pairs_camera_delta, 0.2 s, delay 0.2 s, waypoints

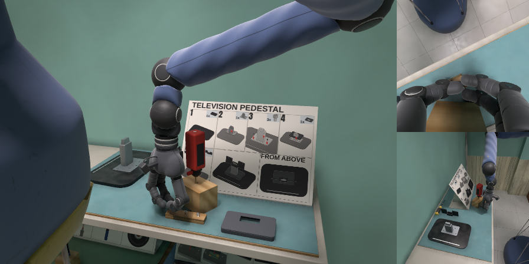R -83 205 806, -1 95 31, -68 -23 69, 0, tips 0 -11 159, 15 5 159, -15 9 161. Base. Camera 1290, -1 -96 -29

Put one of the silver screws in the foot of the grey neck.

position x=-70 y=-26 z=+55 rotation rx=+0.2 ry=-0.3 rz=-0.3 thumb thumb_x=+0 thumb_y=+2 thumb_z=-1 index index_x=+0 index_y=+0 index_z=+0 middle middle_x=+0 middle_y=-4 middle_z=-2 | base forward=-1 left=-1 turn_left=+0.0
